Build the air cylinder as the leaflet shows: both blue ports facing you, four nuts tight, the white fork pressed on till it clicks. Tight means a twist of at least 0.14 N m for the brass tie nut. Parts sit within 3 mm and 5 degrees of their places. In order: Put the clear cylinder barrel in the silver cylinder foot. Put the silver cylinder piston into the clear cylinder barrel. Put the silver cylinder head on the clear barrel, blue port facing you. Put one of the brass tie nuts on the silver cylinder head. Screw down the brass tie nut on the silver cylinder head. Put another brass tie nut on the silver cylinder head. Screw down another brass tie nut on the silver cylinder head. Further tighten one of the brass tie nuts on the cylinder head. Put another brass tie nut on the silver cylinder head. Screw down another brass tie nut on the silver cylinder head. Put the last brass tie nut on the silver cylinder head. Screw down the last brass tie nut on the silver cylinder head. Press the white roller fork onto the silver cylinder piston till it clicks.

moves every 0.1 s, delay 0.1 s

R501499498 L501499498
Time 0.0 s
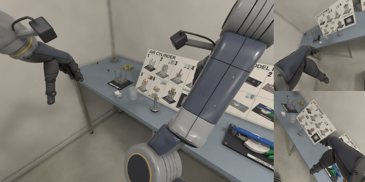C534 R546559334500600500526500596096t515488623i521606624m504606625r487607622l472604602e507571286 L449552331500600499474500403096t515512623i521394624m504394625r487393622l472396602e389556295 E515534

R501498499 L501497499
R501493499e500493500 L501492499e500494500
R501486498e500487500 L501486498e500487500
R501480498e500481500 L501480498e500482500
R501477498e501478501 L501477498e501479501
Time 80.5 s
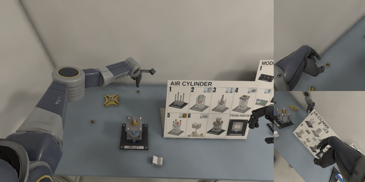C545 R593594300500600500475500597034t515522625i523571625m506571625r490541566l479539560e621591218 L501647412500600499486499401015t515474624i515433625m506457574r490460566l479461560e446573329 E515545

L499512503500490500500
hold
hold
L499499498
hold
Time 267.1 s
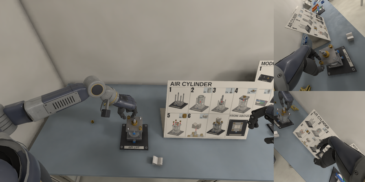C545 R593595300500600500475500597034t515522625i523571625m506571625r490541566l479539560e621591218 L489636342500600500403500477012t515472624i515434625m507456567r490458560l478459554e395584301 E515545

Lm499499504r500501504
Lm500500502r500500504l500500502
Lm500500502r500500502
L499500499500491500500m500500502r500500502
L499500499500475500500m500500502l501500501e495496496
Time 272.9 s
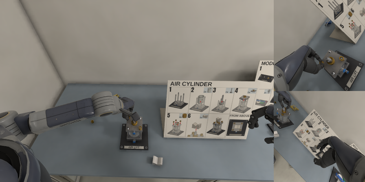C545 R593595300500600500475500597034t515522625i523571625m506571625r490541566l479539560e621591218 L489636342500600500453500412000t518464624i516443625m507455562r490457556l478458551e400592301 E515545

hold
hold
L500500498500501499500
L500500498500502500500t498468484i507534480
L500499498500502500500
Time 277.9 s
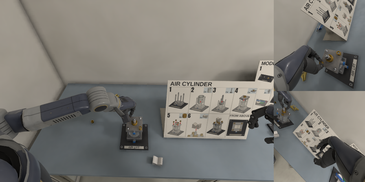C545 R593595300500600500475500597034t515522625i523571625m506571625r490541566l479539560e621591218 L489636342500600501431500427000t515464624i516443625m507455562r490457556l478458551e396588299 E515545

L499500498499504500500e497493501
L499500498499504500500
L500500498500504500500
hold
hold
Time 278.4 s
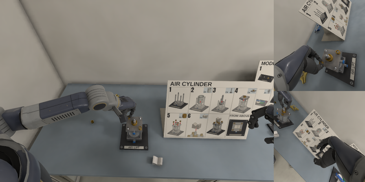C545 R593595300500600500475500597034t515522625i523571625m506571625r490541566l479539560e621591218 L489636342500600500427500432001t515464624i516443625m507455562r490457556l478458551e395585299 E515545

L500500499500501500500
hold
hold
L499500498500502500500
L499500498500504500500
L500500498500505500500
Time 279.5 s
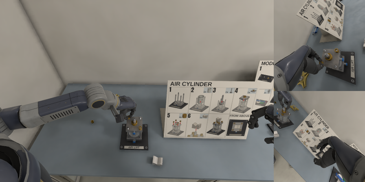C545 R593595300500600500475500597034t515522625i523571625m506571625r490541566l479539560e621591218 L489636342500600500420500440001t515464624i516443625m507455562r490457556l478458551e394584299 E515545

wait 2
Lt498475489i505528486
Lt499491497i502510496
Lt500501500i500499500
Lt500502500i500498500
Lt500503500i500497500
Lt500504500i500497500
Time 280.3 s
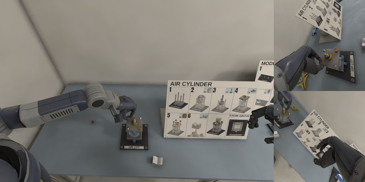C545 R593595300500600500475500597034t515522625i523571625m506571625r490541566l479539560e621591218 L489636342500600500419500442004t515466624i516440626m507455562r490457556l478458551e394584299 E515545

L499499500t500505500i499495499m500501505r500501502l500501504
Li499496500m500501504r500502506l500501503
Lm500501508r500501504l501502506
Lm500500503r500501503l500501503
Lt500500501m500500502r500502503
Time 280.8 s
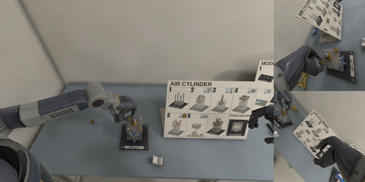C545 R593595300500600500475500597034t515522625i523571625m506571625r490541566l479539560e621591218 L489636342500600500419500442011t515471624i515434625m507456567r490459561l478460554e394584299 E515545

Lm500500502r500502504l500500502
hold
Lr500500502
Lm499500502r500499501l501500502
L499500499500499500500m499500502r500499501
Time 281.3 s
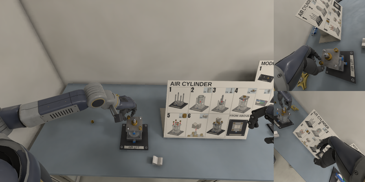C545 R593595300500600500475500597034t515522625i523571625m506571625r490541566l479539560e621591218 L489636342500600500419500442011t515471625i515434626m507456571r490461565l478461558e394583299 E515545

L499500499500490500500m500500502
L500500499500482500500m500500502
L500499500500487500500m500500502
L500499500500495500500
hold
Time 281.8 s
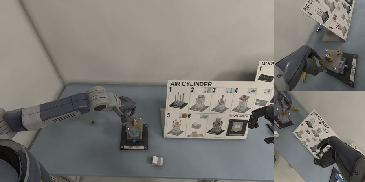C545 R593595300500600500475500597034t515522625i523571625m506571625r490541566l479539560e621591218 L489636342500600500430500428011t515471625i515434626m506457574r490460566l479461559e395587299 E515545

hold
L499499499t500495500i500505500
Lt500494500
Lt500494500i501506500
Lt500495500i501506500
Lt500499500i501506500
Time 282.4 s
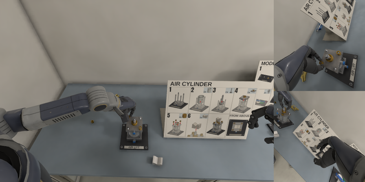C545 R593595300500600500475500597034t515522625i523571625m506571625r490541566l479539560e621591218 L489636342500600500431500428004t515467625i515439626m506457574r490460566l479461559e395587299 E515545

Lt500498499i500503499
Lt501485495i502513495m500500498r500500499l500500499
Lt503471488i505525488m500500497r500500497l500500497
Lt505463481i507533481
Lm500500497r500500497
Li507533482m500500497r500500497l501499498
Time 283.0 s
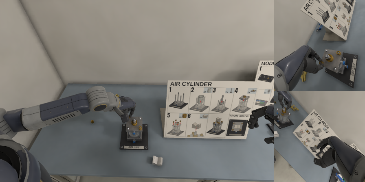C545 R593595300500600500475500597034t515522625i523571625m506571625r490541566l479539560e621591218 L489636342500600500431500428000t515464624i516443625m506456572r490460564l479460557e395587299 E515545

Lt504465482m500500497l501499498
Lm500500497r500500497l501499498
Li507533481m500500497r500500497l500500498
hold
Lm500500497r500499497l500500498
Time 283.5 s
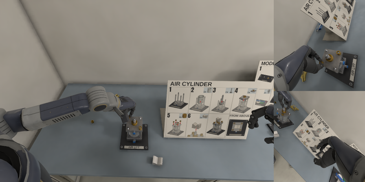C545 R593595301500600500475500597034t515522625i523571625m506571625r490541566l479539560e621591218 L489636342500600500431500428000t515464624i516443625m506456567r490460559l479460554e395587299 E515545

L500499500
hold
Lm500499497r499499499l500499499
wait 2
L500499500500507500500r500498499e498491503
L500499500500513500500
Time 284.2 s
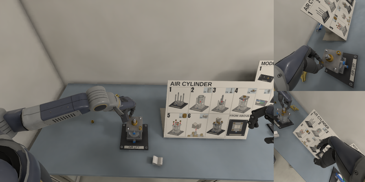C545 R593595301500600500475500597034t515522625i523571625m506571625r490541566l479539560e621591218 L489636342500600500431500428000t515464624i516443625m506455563r490458557l478458552e395587299 E515545

L500499500500514500500
L500499499500513500500
L500499499500509500500
L500499499500504500500
L500499499500502500500
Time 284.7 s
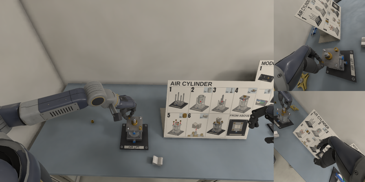C545 R593594301500600500475500597034t515522625i523571625m506571625r490541566l479539560e621590218 L489635343500600500417500445000t518464624i516443625m506455563r490457556l478458551e394582300 E515545

hold
L500499498500501500500
Lt500465482
L501499499500502500500
hold
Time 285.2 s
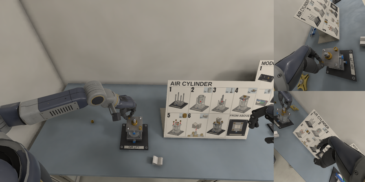C545 R593594300500600500475500597034t515522625i523571625m506571625r490541566l479539560e621590218 L489635342499600500415500447000t518464624i516443625m506455563r490457556l478458551e394581300 E515545

hold
L500499498500501499500t499465482
hold
hold
L500499499500502500500
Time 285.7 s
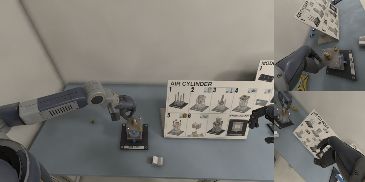C545 R593595300500600500475500597034t515522625i523571625m506571625r490541566l479539560e621590218 L489635342500600500415500448000t518464624i516443625m506455563r490457556l478458551e394582300 E515545

L501499499500504500500
L501499499500504500500
L500499499500504500500t498465482
L500499498500504500500
L500499498500504500500
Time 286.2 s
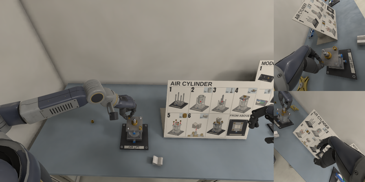C545 R593594300500600500475500597034t515522625i523571625m506571625r490541566l479539560e621590218 L489635343500600500412500453000t519464624i516443625m506455563r490457556l478458551e394581300 E515545

L500499499500504500500e501495503
L501499498500504500500t497465482i507534480
hold
hold
L500499498500501500500
hold
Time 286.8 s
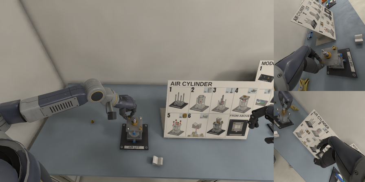C545 R593595300500600500475500597034t515522625i523571625m506571625r490541566l479539560e621591218 L489635342500600500409500458000t519464624i516443625m506455563r490457556l478458551e394580300 E515545

Lt495465482
L500499498500501500500
hold
hold
L500499498500502500500
hold
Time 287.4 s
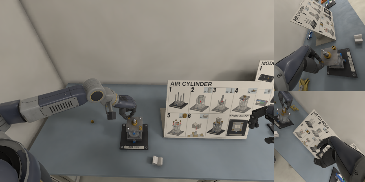C545 R593595300500600500475500597034t515522625i523571625m506571625r490541566l479539560e621591218 L489635342500600500409500459000t519464624i516442625m506455563r490457556l478458551e394580300 E515545

hold
hold
Lt494466482i507535479
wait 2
L500499499500501500500
hold
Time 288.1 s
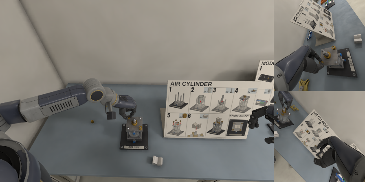C545 R593595300500600500475500597034t515522625i523571625m506571625r490541566l479539560e621591218 L489635342500600500409500459000t518464624i516442625m506455563r490457556l478458551e394580300 E515545

hold
L500499499500502500500
hold
Lt493466482
hold
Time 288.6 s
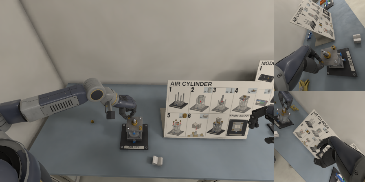C545 R593595300500600500475500597034t515522625i523571625m506571625r490541566l479539560e621591218 L489635343500600500408500461000t518464624i516443625m506455563r490457556l478458551e394580301 E515545

hold
hold
hold
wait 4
L500499499500502500500
hold
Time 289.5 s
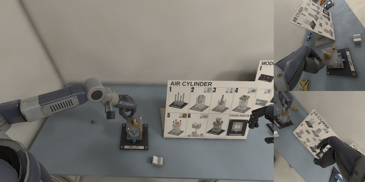C545 R593595300500600500475500597034t515522625i523571625m506571625r490541566l479539560e621591218 L489635343500600500408500461000t517464624i516443625m506455563r490457556l478458551e394580301 E515545

hold
hold
L500499499501501500500
L500499499501502500500t493465482
L500499499500502500500
hold
